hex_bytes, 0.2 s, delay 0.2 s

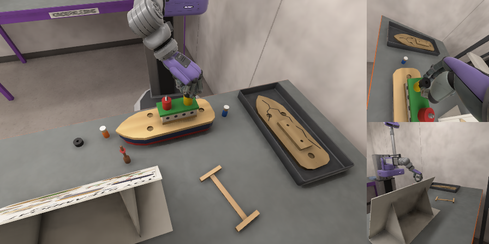R 21 404 441, -1 100 1, 92 1 -39, 21, tips 15 30 122, 24 67 122, 6 64 123, -8 29 70, -16 30 60. Base. Camera 574, 1 79 62, 100 -1 0

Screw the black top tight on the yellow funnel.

8047FA80181280AD1BEFE8008008008007F38008008008008018007F27FE8077F2800800800
